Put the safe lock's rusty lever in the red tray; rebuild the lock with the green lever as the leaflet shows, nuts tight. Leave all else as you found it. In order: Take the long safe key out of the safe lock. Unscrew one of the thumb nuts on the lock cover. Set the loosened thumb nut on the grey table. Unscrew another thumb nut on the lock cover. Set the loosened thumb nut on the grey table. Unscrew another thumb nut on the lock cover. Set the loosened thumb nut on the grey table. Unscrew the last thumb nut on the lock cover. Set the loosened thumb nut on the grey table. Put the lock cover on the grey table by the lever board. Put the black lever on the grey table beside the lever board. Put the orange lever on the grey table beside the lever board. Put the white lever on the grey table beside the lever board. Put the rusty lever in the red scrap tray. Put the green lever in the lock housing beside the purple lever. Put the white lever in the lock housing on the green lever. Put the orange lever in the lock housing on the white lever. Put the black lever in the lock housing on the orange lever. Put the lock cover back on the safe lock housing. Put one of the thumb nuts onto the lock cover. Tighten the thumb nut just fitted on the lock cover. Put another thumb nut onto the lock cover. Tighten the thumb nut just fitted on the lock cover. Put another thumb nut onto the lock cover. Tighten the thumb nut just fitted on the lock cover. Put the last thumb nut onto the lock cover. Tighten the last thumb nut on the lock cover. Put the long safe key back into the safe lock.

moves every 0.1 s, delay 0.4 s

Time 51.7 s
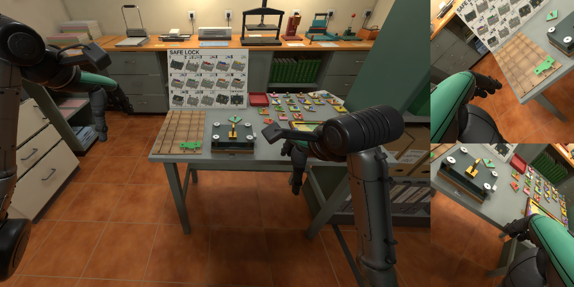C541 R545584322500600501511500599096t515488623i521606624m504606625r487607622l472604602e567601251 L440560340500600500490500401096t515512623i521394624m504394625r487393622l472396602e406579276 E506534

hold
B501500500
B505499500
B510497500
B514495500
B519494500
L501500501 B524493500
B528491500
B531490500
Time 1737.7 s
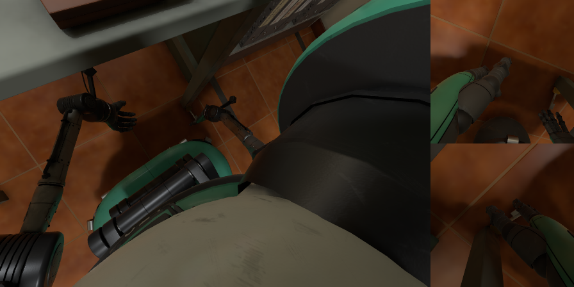C570 R545706310443552564531585459049t569587587i534646593m506658597r477648593l451622585e574588246 L490674285591542505542409503000t565404579i523420605m505416611r487421606l468431591e454591207 E460562

R500485502508500506500e510494494
R499485502507500506500e498498484
R498485503507500506500
R499487503507500505500
R499490503507500505500
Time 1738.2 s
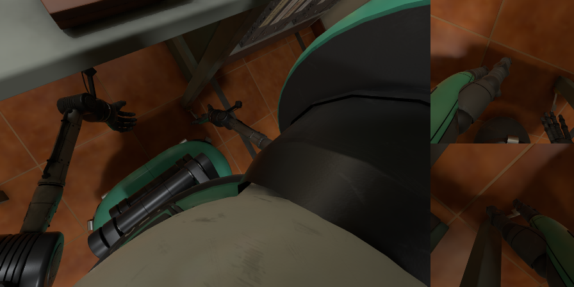C570 R547699310439539569522592468049t569587587i534646593m506656598r477648593l451622585e584584246 L490674285591542505542409503000t565404579i523420605m505416611r487421606l468431591e454591207 E460562

R500493501506501505500m500502498
R501494500505501504500m499505494
R501495500503500502500
R501496500502500502500m500503497
Rm500501499
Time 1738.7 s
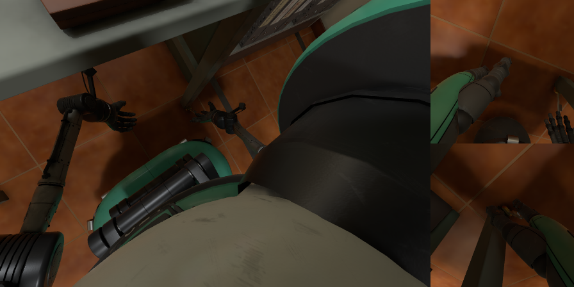C570 R546693311437526573514596478047t569587587i534646593m506652603r477648593l451622585e578585237 L490674284591542505542409503000t565404579i523420605m505416611r487421606l468431591e454591207 E460562

R500499500501500501500
R500499500501500500500
R500500500
hold
hold
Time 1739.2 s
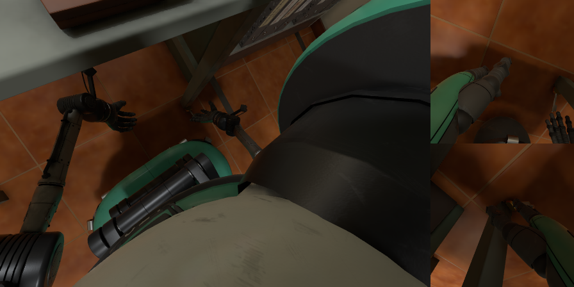C570 R547691311436521574511598481049t569587587i534646593m506657598r477648593l451622585e576585235 L490674285591542505542409503000t565404579i523420605m505416611r487421606l468431591e454591207 E460562

hold
R495505501498501498500
R491511503496502495500
R487514505494503493500
R485515507494504493500e518501532
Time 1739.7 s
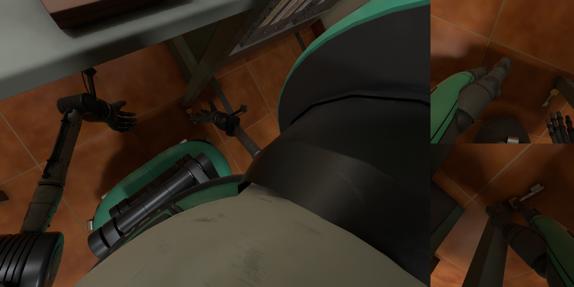C570 R547692311436521574511598482049t569587587i534646593m506657598r477648593l451622585e575585235 L490674285591542505542409503000t565404579i523420605m505416611r487421606l468431591e454591207 E460562

R484513508495503494500e523499547
R489514505495503494500e519497553
R495515503494503493500e509498551
R494517502493503492500e497501548
R491517505493503492500e486503542
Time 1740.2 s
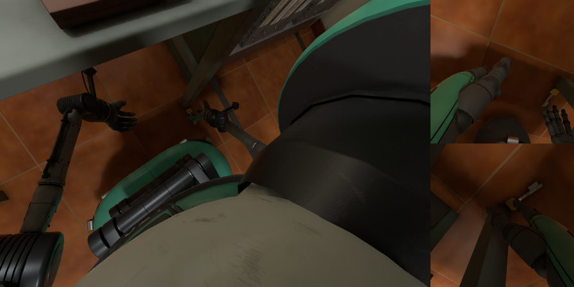C570 R540699314443533575520594473049t569588587i534646593m506657598r477648593l451622585e581586248 L490674284591542505542409503000t565404579i523420605m505416611r487421606l468431591e454591207 E460562

R490517506494503492500
R491515505495502494500
R493513503497501497500
R497511500498500499500
R499508499
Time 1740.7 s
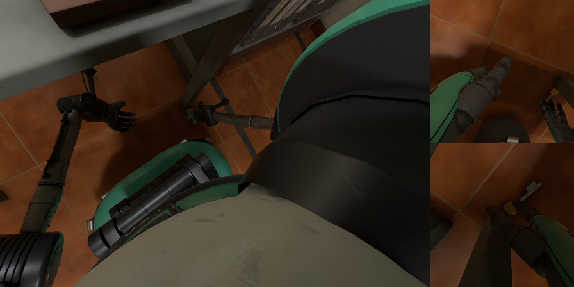C570 R536708316453548574530588462049t569588587i534646593m506657598r477648593l451622585e578587269 L490674284591542505542409503000t565404579i523420605m505416611r487421606l468431591e454591207 E460562

R501506500
R502504500
R503502501
R504501501
R505500503
